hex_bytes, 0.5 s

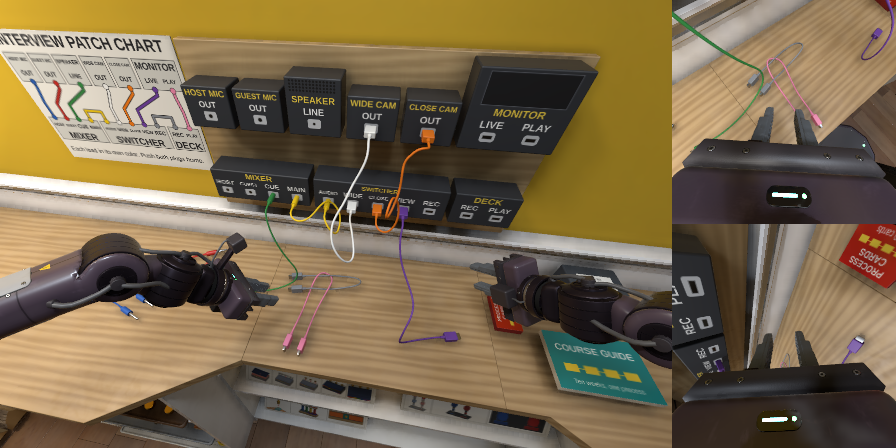R 296 495 354, -25 63 73, 26 77 -58, 32. L -144 525 332, 49 79 38, 61 0 -80, 30. Base. Head -2 44. Camera 656, 0 70 72, 100 0 0

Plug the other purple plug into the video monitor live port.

7C09978394819C1863AA97FF7FC803800800800BB3800800800800800
